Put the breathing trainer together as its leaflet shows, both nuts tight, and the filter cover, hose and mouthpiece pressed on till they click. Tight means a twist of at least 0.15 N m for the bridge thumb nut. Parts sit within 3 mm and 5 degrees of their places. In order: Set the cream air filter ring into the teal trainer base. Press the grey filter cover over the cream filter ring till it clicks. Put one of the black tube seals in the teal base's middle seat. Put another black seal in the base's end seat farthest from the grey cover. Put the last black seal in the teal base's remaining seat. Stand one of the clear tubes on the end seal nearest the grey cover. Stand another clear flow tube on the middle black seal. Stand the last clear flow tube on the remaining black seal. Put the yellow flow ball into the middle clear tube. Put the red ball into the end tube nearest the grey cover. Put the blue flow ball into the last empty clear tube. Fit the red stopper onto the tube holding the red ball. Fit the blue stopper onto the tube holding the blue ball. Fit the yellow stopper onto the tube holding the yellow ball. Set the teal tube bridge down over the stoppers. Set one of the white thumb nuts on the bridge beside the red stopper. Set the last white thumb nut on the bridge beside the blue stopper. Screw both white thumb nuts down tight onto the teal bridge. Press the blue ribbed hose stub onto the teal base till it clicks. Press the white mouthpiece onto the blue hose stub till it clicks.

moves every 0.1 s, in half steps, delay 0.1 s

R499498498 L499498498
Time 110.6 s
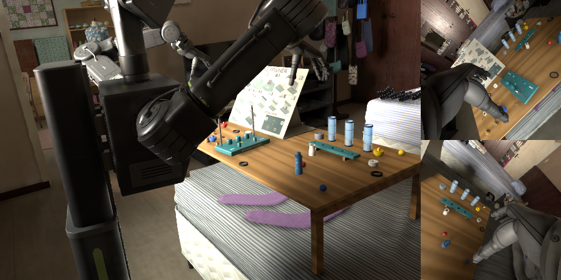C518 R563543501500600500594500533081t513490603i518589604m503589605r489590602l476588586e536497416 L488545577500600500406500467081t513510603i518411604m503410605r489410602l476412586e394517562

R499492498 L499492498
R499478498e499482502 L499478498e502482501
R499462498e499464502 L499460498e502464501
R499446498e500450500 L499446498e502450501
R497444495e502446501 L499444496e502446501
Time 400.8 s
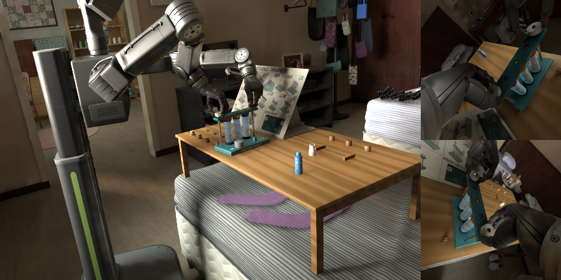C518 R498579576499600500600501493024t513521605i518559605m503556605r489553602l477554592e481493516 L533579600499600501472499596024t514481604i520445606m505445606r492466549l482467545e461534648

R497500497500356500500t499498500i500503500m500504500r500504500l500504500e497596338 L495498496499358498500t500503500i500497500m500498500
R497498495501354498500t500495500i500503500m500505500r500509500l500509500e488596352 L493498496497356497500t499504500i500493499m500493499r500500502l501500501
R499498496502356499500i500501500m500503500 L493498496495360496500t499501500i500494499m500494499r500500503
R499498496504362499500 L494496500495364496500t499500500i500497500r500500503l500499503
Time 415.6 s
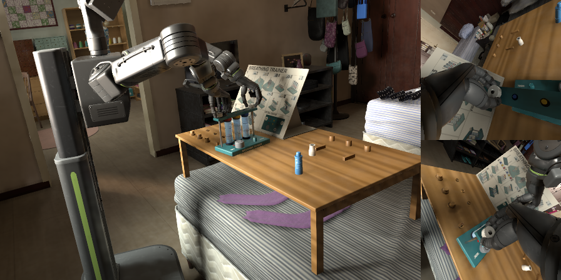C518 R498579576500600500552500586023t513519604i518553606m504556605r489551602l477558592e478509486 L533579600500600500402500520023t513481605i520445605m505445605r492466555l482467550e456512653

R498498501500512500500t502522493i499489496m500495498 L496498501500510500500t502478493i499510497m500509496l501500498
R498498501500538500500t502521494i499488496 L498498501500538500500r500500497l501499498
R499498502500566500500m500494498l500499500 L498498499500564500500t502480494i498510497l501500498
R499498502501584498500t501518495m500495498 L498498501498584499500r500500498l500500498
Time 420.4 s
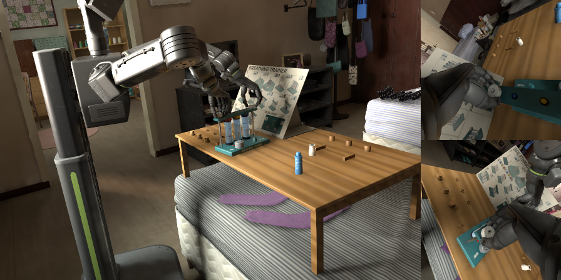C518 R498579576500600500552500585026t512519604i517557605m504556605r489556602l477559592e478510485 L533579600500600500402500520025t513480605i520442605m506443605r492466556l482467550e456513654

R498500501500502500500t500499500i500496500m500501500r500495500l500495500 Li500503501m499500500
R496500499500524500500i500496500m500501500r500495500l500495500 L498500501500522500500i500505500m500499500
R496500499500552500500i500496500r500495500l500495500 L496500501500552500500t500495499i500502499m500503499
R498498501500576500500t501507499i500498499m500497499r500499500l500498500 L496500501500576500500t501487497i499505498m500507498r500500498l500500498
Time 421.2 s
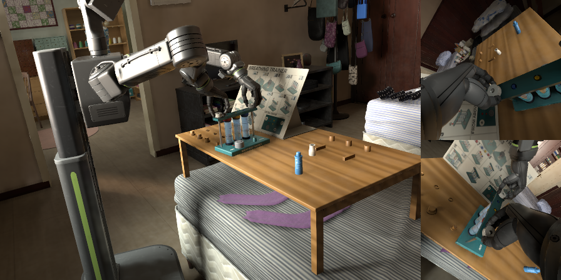C518 R498579576499600500587501548020t513522604i518553605m503556605r489550602l476551592e482511491 L533579600499600501424499565020t514478604i520444605m504446605r492466553l482467548e456523659

R498498501501598498500m500490497r500498500l500498500e508426617 L498498501499600498500i499511497r500500498l500500498
R498498499499598498500e495414628 L498498501498600499500m500509497r500500498l500500498
R496498499499596498500t501517495e483414631 L498498501498598499500
R496498499498576499500e481436603 L496498499498576499500t497481494r500500498l500499498
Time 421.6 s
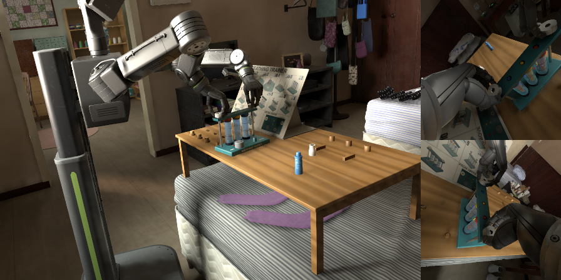C518 R498579576499600500600501499019t513523604i518553605m502557606r489548602l476549592e484502507 L533579600499600501467499594020t515477604i520444605m504446605r492467551l482467546e459533654

hold
Rm501488496 L494498498500522500500
R494498498500508500500 L496498501t495482494r500499498l500499499
R494498498
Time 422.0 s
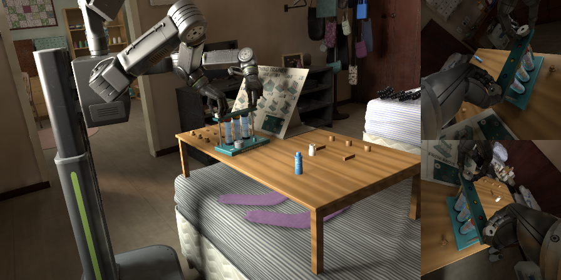C518 R498579576500600500596500473019t512523604i518553605m503557606r489548602l476549592e482494519 L533579600500600499492501600020t515477604i520443606m505446605r492467549l482466544e462535643

hold
hold
Li498512496r499499499
R498498499500500500500 L496498501500500500500
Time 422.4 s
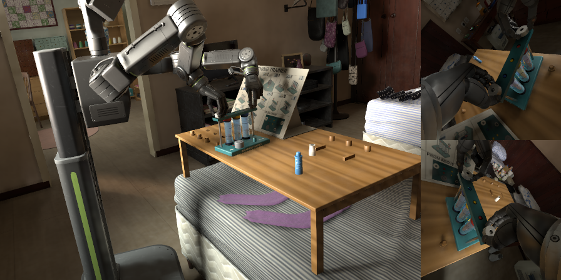C518 R498579576500600500596500472019t512523604i518553605m503557606r489548602l476549592e482494520 L533579600499600500493500600020t515477604i520443606m504446605r492466548l482465543e463535642

hold
Lt495482494r500499500
hold
R498498499500500500500 L496498499500500500500
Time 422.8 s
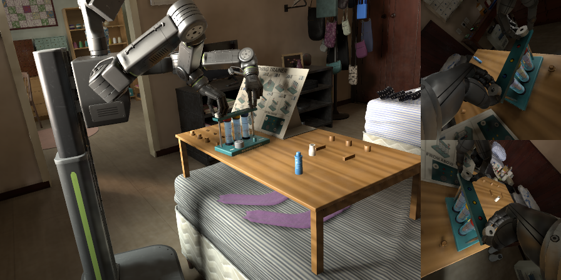C518 R499579576501600500596499472019t512523604i518553605m503556606r489548602l476549592e482494520 L533579600499600499494501600020t514477604i520444605m504446605r491465547l482465543e463535642

hold
hold
L496498501t495482494
hold
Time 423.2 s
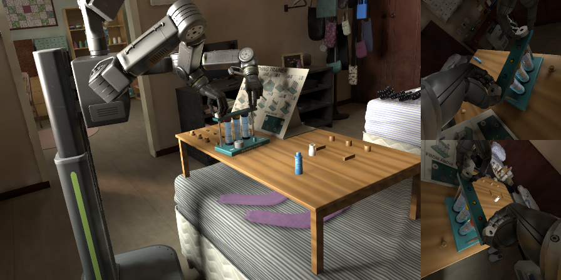C518 R499579576501600500596499472019t512523604i518553605m503556606r489548602l476549592e482494520 L533579600499600499493501600020t514477604i520444605m504446605r491464547l482465543e463535642

R498498499500500500500 L496498499
hold
Rt503518494m501489495
hold
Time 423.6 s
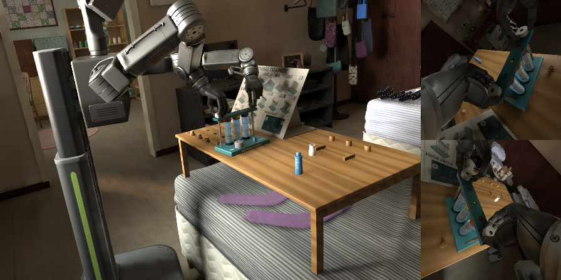C518 R499579576501600500596499471019t512523604i518552605m503556606r489548602l476549592e482494520 L533579600499600499493501600020t512477604i520444605m504446605r491464547l482465543e463535642

R496498499500496500500t502512497i499493498m501492497 L498498501500496500500t497488496i499507498m500506497
R494498498501486502500t500503500i500498500m500498500e492488493 L498498501502486499500t499497500i500502500m500502500
R492498498501478502500t499500500i500501500m500501500r500501500l500501500e486478492 L495498503502478499500t500501500i500499500m500499500
R492498498501480502500t500499500i500501500m500502500r500502500l500502500e487480494 Lt500501500i500499500m500499500
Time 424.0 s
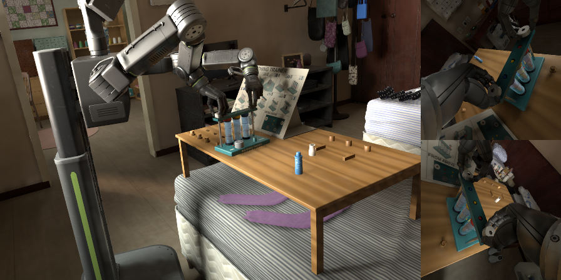C518 R499579576501600500597499475021t512521604i519554606m503557606r489548602l476549592e481493520 L533579600499600499490501599022t513479604i521443605m504445606r491464547l482465543e462535643

Rt500498499i500501499r500503500l500503500 Lt500502500i500498500m500498500
Rt499497500i500501500m500502500r500503500l500503500 Lt500502500i500498500m500498500
Rt500494500i499506499m500506499r500508500l500509500 L496498501500498500500t500506500i499493500m500492500r500500501l500500501
Rt500494500i499510499m500508498r500512500l500512501 Lt500506500i499493500m500491499r500501504l500501503
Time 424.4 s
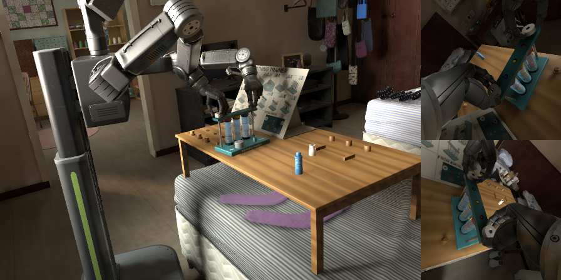C518 R498579576500600500598500482026t512520604i519557606m503559606r489550602l476552592e480491519 L533579600500600500484500599026t512480604i521441606m504442606r491464547l482465543e461535647

Ri499510499m500505499l500511500 L496498499i499496500m501494499r500501503
Rt500498500i500504500r500508500l500508500 Lm501499500r500501505l501502503
Rm500499500 Lr500501504l501501503
Ri500498500 Lr500501504l501501502
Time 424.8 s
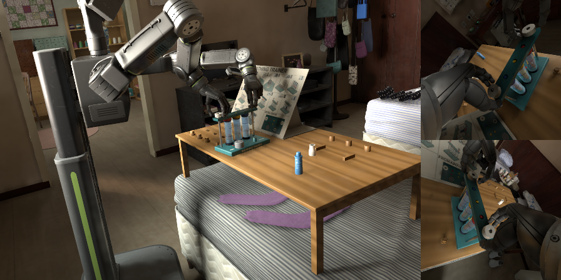C518 R498579576500600500598500482040t512514604i518567605m503566605r489564602l476566592e480491519 L533579600500600500483500599039t512486604i520435606m505435605r492466552l482467547e461535647

Ri500499500 Lr500500502
Ll500500501
Ll500500501
R498500499500496500500 L496498501500494500500l500500501
R496500499500484500500 L496498499500480500500l500500501
R495500496500466500500 L494498498500458500500
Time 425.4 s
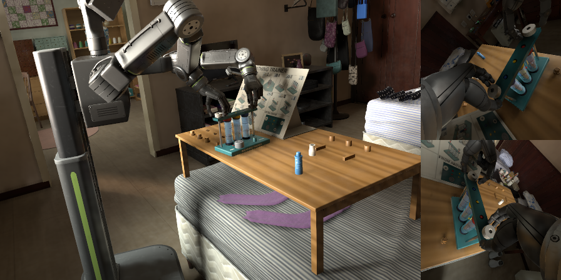C518 R498579576500600500599500483039t512514604i518565605m503565605r489565602l476567592e480491519 L533579600500600500482500598039t512486604i520435606m505435605r492466555l482467549e461535647

R494498498500444500500 L494498498500428500500
R494498498500428500500e506534418 L494498500500408500500e471458567
R496498499500428500500e512556405 L494498498498406499500
R497500497500438500500e513564410 L494498498496418499500
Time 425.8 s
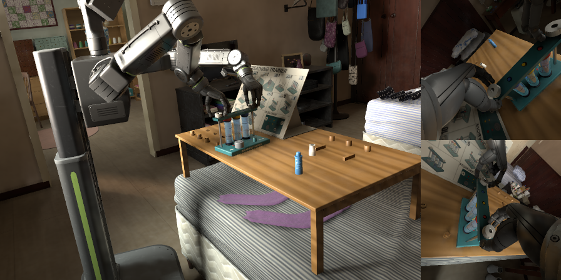C518 R498579576499600500600501506039t512514604i518565605m503565605r489565602l476567592e479492512 L532579600499600501454499589039t512486604i520435606m505435605r492466555l482467550e458532656

R499500498501460498500 L495498496496446499500
R501500498501478498500
hold
Rt500504500i500497500m500497500r500496500l501498500 Lt500496500i500504500m500504500
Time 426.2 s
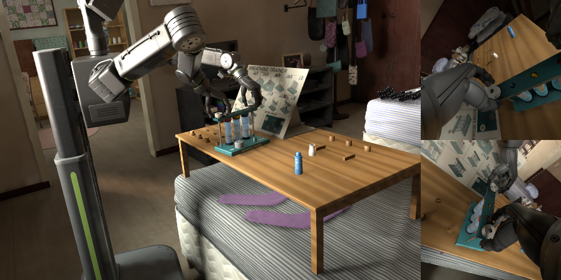C518 R498579576500600500594500533039t512514604i518565605m503565605r489565602l476567592e481499501 L532579600500600500425500567039t512486604i520435606m505435605r492466555l482467550e456525660

Rt500505500i500496500m500496500r500495500l501497500 Lt500495500i500505500m500505500
Ri500496500m500496500r500495500 Lt500495500i500505500m500506500
Rt500504500i500496500m500496500r500495500l500497500 Lt500496500i500506500m500506500
Rt500503500m500496500r500495500l500497500 Lt500496500i500506500m500506500
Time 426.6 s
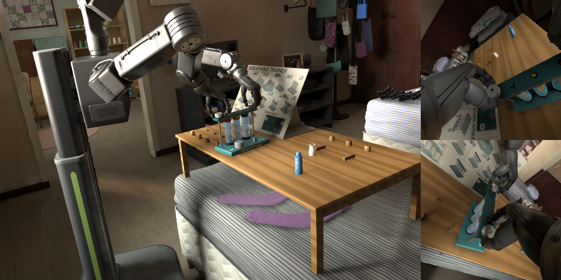C518 R498579576500600500594500534030t512518604i518561605m503561605r489560602l477564592e481500501 L532579600500600499425500566028t512481604i520440606m505441606r492466555l482467550e456524660

Rt500503500i500497500m500496500r500495500 Lt500496500i500506500m500501500
Rt500503500i500497500m500496500r500495500l500497500 Lt500496500i500501499m500500499
R496498501t500504500i500497500m501500500r500495500l500497500 Lt501494499i500505499m500505498
Rt501500500i500501500l500496500 Lt501487496i499509497m500510496r500500498l500500498
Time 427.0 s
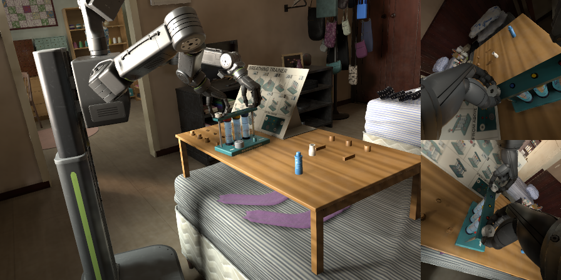C518 R498579576500600500594500534024t512521604i518558605m503557605r489554602l477561592e481500501 L532579600500600499425500566024t512479605i520443606m505442606r492466555l482467550e456524660

Rt501509498i499497499m500497499r500501500l500495500 Lt501484495i499511497m499511496l501500498
Rt502517495i499491498m500493498 Lm499510497r500500498
Rt502518494i499490498 Li498509498r500500498l501499498
R498498501500506500500i500490498m500492498r500499500l500498500 L497498503500508500500r500500498
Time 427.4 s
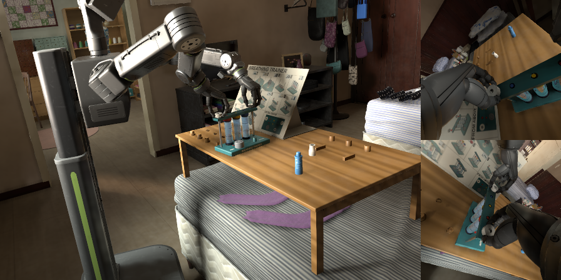C518 R498579576500600500594500534021t513524604i518558605m503558605r489553602l477556592e481500501 L532579599500600499425500566021t513477604i521445605m505444605r492466553l483467548e456524660

R498498501500528500500t501513496i500491498m500493498 L497498503500534500500t501483495i498509497m500510496r500500498l500500498
R498498501500550500500 L497498503500562500500t501481494i499511497m500512496r500500498l500500498
R498498501500568500500e511486568 L498498501500584500500t501480493i499511496r500500498
R498498501500574500500i499492498e501466586 L498498501500594500500t500481493m500510496r500500498l500500498
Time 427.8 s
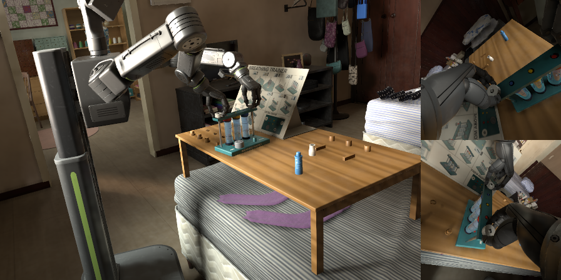C518 R498579576500600500597500523021t512524604i518557605m503558605r489552602l477554592e482500503 L532579600500600500434500575021t514478604i520445605m505444605r492466551l482467546e456528659

R496498499500578500500e489450599 L498498499500598500500t498480493i498512496m500510496r500500498l500499498
R496498499498572499500t503514496e481448597 L496498499498590499500t497479492r500499498
R496498499498550499500 L494498498498564499500i498513496m500510496
R496498499498528499500t504516495i499490497m501491497 Lt495479492l500499499
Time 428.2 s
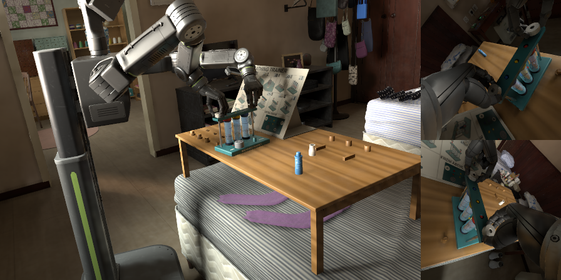C518 R498579576500600500598500480021t511524604i518557605m503558605r489552602l477554592e481493516 L532579600499600500483499599020t517477604i520444605m505445605r492465548l482466543e461534649

Rt504519494i499489497 Lr499499499
Rt505520493m500490497 L494498498501506498500
Ri499489497
Lt494479493r500499500
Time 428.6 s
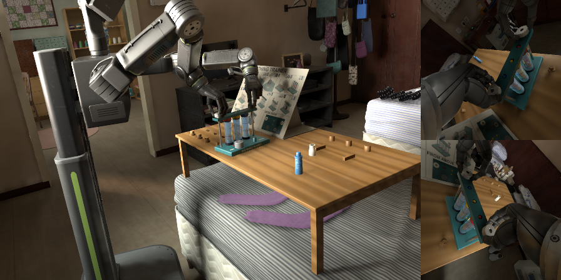C518 R498579576500600500596500472020t511524604i518557605m503558606r489552602l477554592e480491521 L532579600500600500493500600019t516477604i520444605m504445605r491465547l482465542e462535644

hold
hold
L496498501
Rt504516495i499490497m500492497 L496498501500500500500t496483494i498510497m500508497
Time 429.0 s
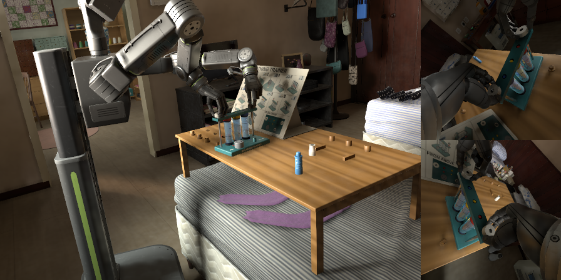C518 R498579576500600500596500472020t511525604i518557605m503558606r489552602l477554592e480491521 L532579600500600500493500600020t515477604i520445605m504445605r491464547l482465542e462535644

R496498499500490500500t502506498i500496499m500497499 L496498501500490500500t498493498i499504499m500503499
R496498499500480500500t500499500i500501500m500501500 L496498501500480500500t500501500i500499500m500499500
R496498499500478500500t500499500i500501500m500501500r500502500l500502500 L496498501500480500500t500501500m500499500
Rt500499500i500502500m500502500r500503500l500503500 Lt500502500i500499500m500498500
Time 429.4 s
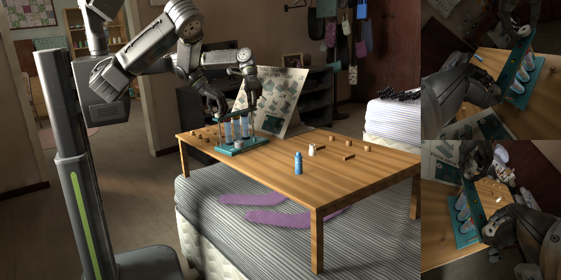C518 R498579576500600500597500477024t511523604i519559605m503560606r489552602l477554592e480491520 L532579600500600500487500599023t516479604i520443606m504444606r491464547l482465542e462535645

Rt500498500i500502500m500502500r500503500l500503500 Lt500502500i500498500m500498500
Rt500494500i500504500m500504500r500506500l500506500 Lt499504500i500495500m500495500r500500501l500500501
Rt501492501i499506500m500505500r500509500l500510500 Lt498507500i500493500m501492500r500502503l500501503
Ri499504500m500503499r500509500l500509499 Lt498505500m501494500r500501503l501503503
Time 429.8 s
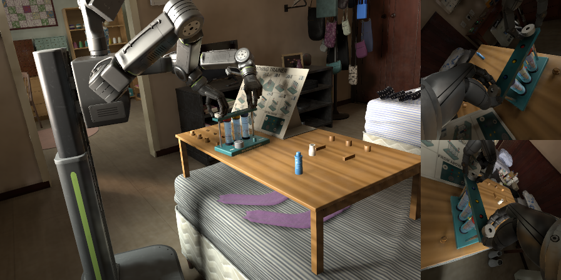C518 R497579576500600500598500482031t511519604i519563605m503563606r489557602l477560592e480491519 L532579600500600500484500599030t515482604i520439606m504440606r491464548l482465543e461535648

Rt501496500i499501500 Lt498503500r500501505l500501503
Lr500500503
Lr500500503l500500501
Ll500500501
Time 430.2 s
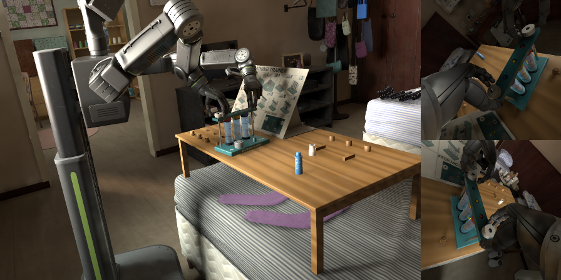C518 R497579576500600500598500482039t513514604i518565605m503565605r489565602l477567591e480491519 L532579600500600500484500599039t513486604i520435606m505435606r492465553l482467547e461535648

Lr500500502l500500501
Ll500500501
R498500499500498500500 L496498499500498500500l501500501
R498500499500486500500 L496498501500484500500r500501501l501500501
R498500499500470500500e497498476 L496498501500468500500l500500501
R496498499500454500500 L494498500500454500500l500500501e484484547
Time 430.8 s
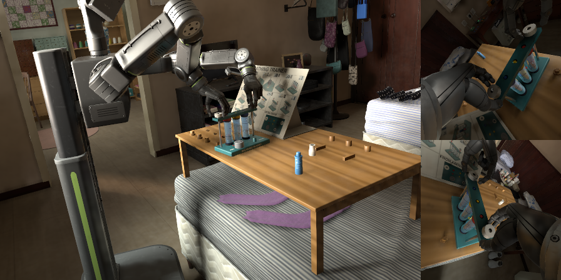C518 R498579576500600500599500485039t513514604i518565605m503565605r489565602l477567591e480491518 L532579600500600500480500598039t513486604i520435606m505435606r492466555l482467548e461535648

R496498499500446500500e499510448 L494498500500446500500l500500501
R496498499500456500500 L494498498498458499500
L496500499498474499500
hold
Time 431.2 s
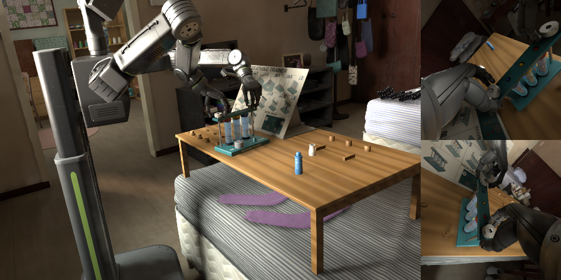C518 R497579576500600499599500510039t513514604i518565605m503565605r489565602l477567591e479492512 L532579600500600500456500590039t513486604i520435606m505435606r492466556l482467549e458532656

Rt500502500i500498500m500498500r501497500l500496500 Lt500498500i500503500m500503500
Rt500505500i500495500m500496500r501495500l500494500 L498498501t500495500i500506500m500506500
Ri500495500m500496500r500495500l500494500
Rt500504500i500495500m500495500r500495500l500494500 Lt499496500i500506500m500506500
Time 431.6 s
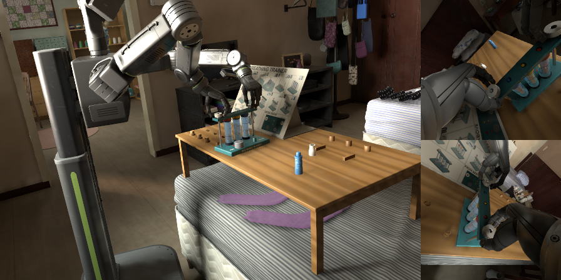C518 R497579576500600500599500513033t513517604i518561605m503562605r490561602l477562591e479492510 L532579600500600500454500589032t513483604i520439606m505439606r492466556l482467549e458532657

Rt500504500i500495500m500496500r500495500l500495500 Lt499496500i500506500m500506500
Ri500499500m500496500r500495500l500495500 Lt500496500i500506500m500501500
Rt500503500m500501500r500495500l500495500 Lt500496500i500501500m500500499
Rt500504500i500501500r500495500l500495500 Lt500499500i499503499m500503499
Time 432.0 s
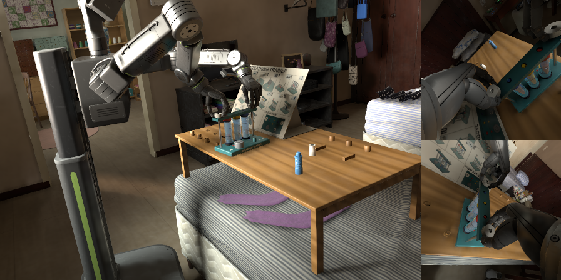C518 R498579575500600500599500513026t513520604i518558606m503559605r490556602l477557591e479492510 L532579600500600500454500589024t512480605i520444606m505443606r492466556l482467549e458532657

Rt500504500r500495500l500496500 Lt501492498i499507498m500508498r500500499
Rt500504500r500495500l500496500 Lt502483495i498512497m500512496r500500497l501500498
Ri500496499m500499500r500503500l500503500 Lt502477492i498514496m499513495
Rt501510497i500492498m501497499 Lr500500497
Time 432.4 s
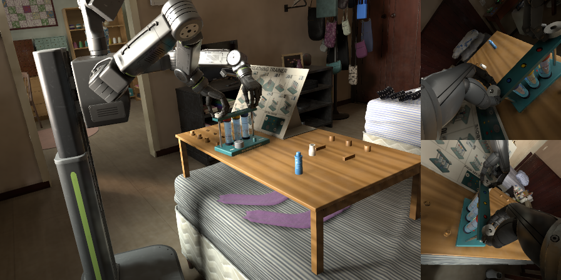C518 R497579575500600500599500513024t513524605i518560606m503561605r490549602l476551591e479492510 L532579600500600500454500589021t513478604i520445606m505444606r492466554l482467548e458532657

R498498501500502500500t501512496i500492498m501496499 L498498501500502500500l500500498
R498498501500520500500t501513496i499491498m500495499r500501500 L498498501500520500500m500512495r500500498
R498498501500544500500t501514496i499490498m500495499r500499500 L499498502500542500500r500500498l500500498
R498498501500562500500t501515496e505496558 L499498502501562498500
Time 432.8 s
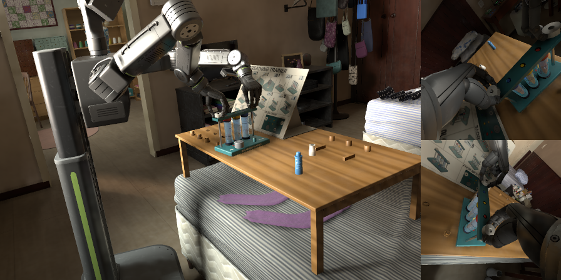C518 R497579575500600500600500509021t513525604i518558605m503559605r490554602l476555591e479492511 L532579600499600500458500591020t513477604i520446606m504444605r492466551l482467546e458532656

R498498499500570500500e496482574 L498498501500570500500t500479492r500500498l500499498
R498498499500556500500t504516494i499489497m500494498l500499500 L496498501500556500500
Rt506519493i499488497 L496498499500536500500t495480493i498514495r500499498l500499498
Rt507521492i499487496m500493498
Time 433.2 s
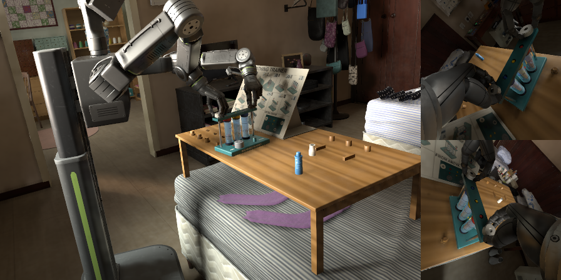C518 R497579576499600500598501479021t510525604i518558605m503560605r490553602l476555591e479490520 L532579600499600500486500599019t518476604i520445606m504445605r492467549l482466544e461535647

Lt493480493l500499499
Rt507521492
Ri498487496m500492498 Lt492479492m501510496r500499499
hold
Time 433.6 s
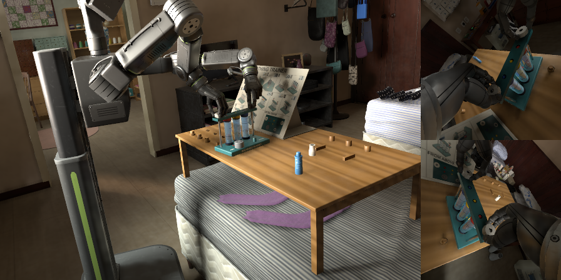C518 R497579576499600500596501472020t511526604i519557605m503560605r490553602l476554591e479490522 L532579600499600500493500600019t518477604i520445606m504446605r492466548l482465543e462535644

L496498501
Lt491479492r500499499
R497498497500494500500t504511497i499493498m500496499 L496498501500494500500t495489497i499507498m500505498r500499500
R497498497500484500500t499500500i501500500m501500500 L496498501500484500500t501500500i499500500m500501500r500501500
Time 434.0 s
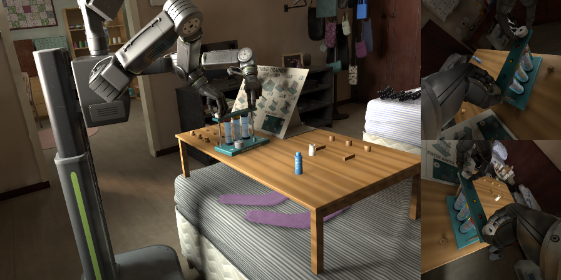C518 R497579576499600500596501472020t511526604i519558605m503559605r490553602l476554591e479490522 L532579600499600500493500600020t516477604i521445606m505445605r492464547l482465543e462535644

R498498499500478500500t500499500i500501500m500501500r500501500l500501500e496496486 L496498499500480500500t501501500i500499500m500499500r500501500
Rt500499500i500501500m500502500r500502500l500502500 L496498501500484500500t501501500i500499500m500499500
Rt500499500i499502500m500502500r500503500l500503500 Lt500502500i500498500m500498500
R498500499t500498500i500503500m500503500r500504500l500504500 L496498501t500502500i500497500m500498500
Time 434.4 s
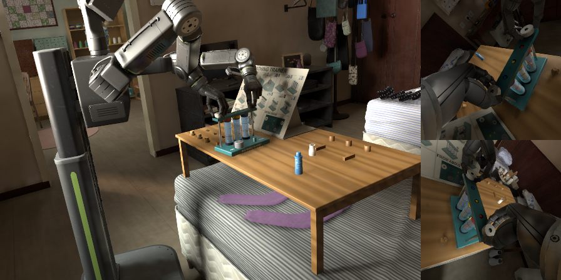C518 R497579576499600500598501481024t511524604i520560606m503561606r490554602l476555591e479489520 L532579600499600500484500599024t517479604i521443606m505443606r492465547l482465543e461535647

Rt501490500i499507500m500506500r500511500l500510500 Lt498507500i500491499m500492499r500500503l500502502
Rt501491500i499505500m500504500 Lt497506500i499493499r500501503l500501502
Ri499502500m500501500l500507500 Lm500495500r500501506l501502505
Rt501497500 Lt498502500l500500503
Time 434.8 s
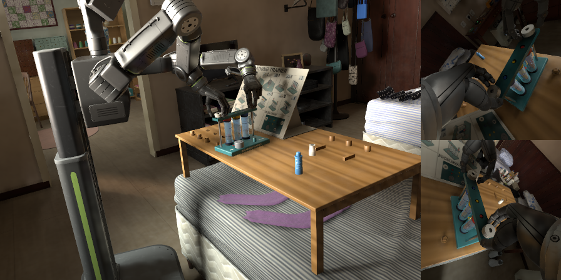C518 R497579576499600500598501482038t512515604i519566606m503566606r490564602l476565591e478489520 L532579600499600500483500599037t515485604i520435605m505435605r492466550l482466545e461535648

Rt501499500i499499500l501501500 Lr500500502l500500502
Lt499500500r500500502l500500501
Lt499500500r500500502l501501503
Ll500500501
Ll500500501
R498498499501492498500 L496498499500506500500l500500501
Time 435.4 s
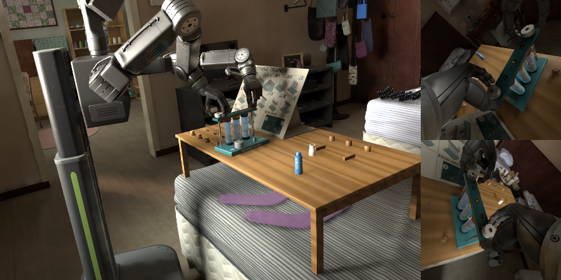C518 R497579576499600500598501482038t512514604i518565606m503565606r490566602l477567591e479489520 L532579600499600500483500599039t513486604i520435605m505435605r492466555l482467549e461535648

R498498499501476498500 L496498501500516500500
R498498499500458500500 L496498501500522500500
R496498499500442500500e505522437
R496498499500444500500e508530433
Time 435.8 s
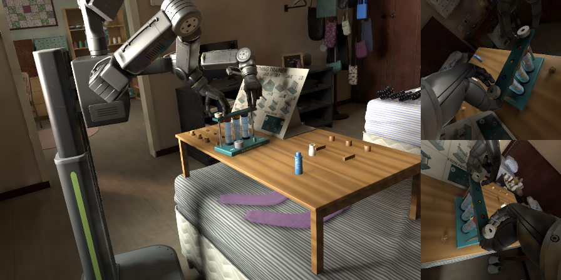C518 R497579576500600500600500491038t512514604i517565606m503565606r490566602l477567591e478489517 L532579600499600500489500599039t513486604i520435605m505435605r492466555l482467550e462535646

R496498499500460500500
R498498499
hold
R498500501t500505500i500495500m500494500r500495500l500494500 Lt500495500i500504500m500505500
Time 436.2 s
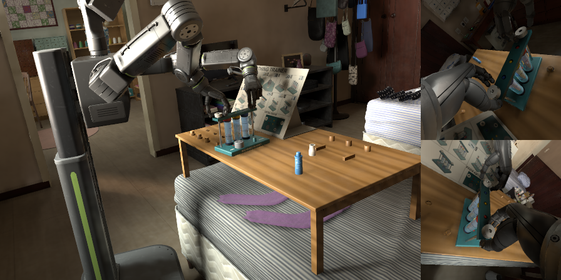C518 R497579575500600500599500516038t512514604i517565606m503565606r490566602l477567591e479493509 L532579600499600500494500600039t513486604i520435605m505435605r492466555l482467550e462536644

hold
Ri500494500m500494500r500494500l500495500 Lt500495500i500504501m500505500
Rt500504500i500494500m500494500r500494500l500495500 Lt500496500i500504501m500505500
Rt500504500i500499500m500497500r500494500l500495500 Lt500496500i500505500m500505500
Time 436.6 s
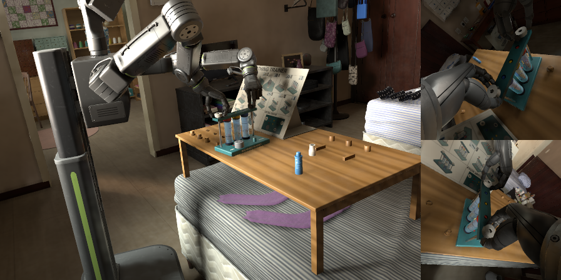C518 R497579575499600500599501517028t513519604i518559606m503559606r490559602l477561592e479493509 L532579600499600500494500600029t513481604i520439606m505440605r492466555l482467550e462536644

Rm500500499r500494500l500495500 Lt500496500i500507500m500505500
Rt500504500r500494500l500495500 Lt500496500i500506500m500501500
Rt500504500r500494500l500495500 Lt500499500i500501500m500502500
Rt500504500r500494500l500495500 Lt501490497i499504498m500506497r500500499l500500499
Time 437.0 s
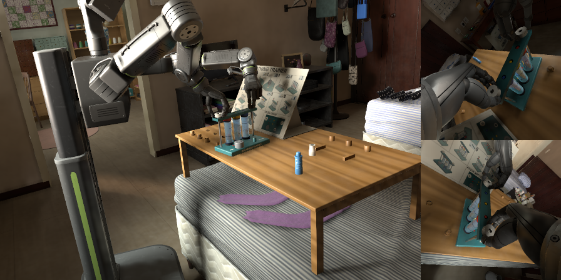C518 R497579575499600500599501517024t513523604i518560606m503560605r490552603l477554592e479493509 L532579600499600500494500600023t513479605i520444606m505443606r492466555l482467550e462535644

Rt500504499i500495499m500498500r500502500l500501500 Lt502482494i499509497m500510496r500500498l500500498
Rt501513496i500490498m500495499l500503500 Lt502476492i499512496m500513495r500500497l501500498
Rt502521492i500486496m500493498 Ll501500498
R498498499500514500500t502522492m501493498 Li498512496r500500498l501500498
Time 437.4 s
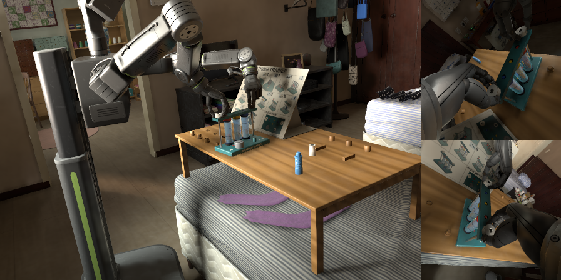C518 R497579576499600500599501517021t513525604i518558606m503559605r490552603l477554592e479493509 L532579600499600500494500600020t513477604i521445605m505444605r492466553l482467548e462536644

R498498499500538500500t501519494m501493498r500499500l500499500 Lm499513495r500500498l500500498
R498498499500560500500t501514495i499490497e505492558 Lr500500498l500500498
R498498499500576500500t501515495e496478582
R498498501499568498500t503515495i498490498 Lt503477492r500500498l500499498
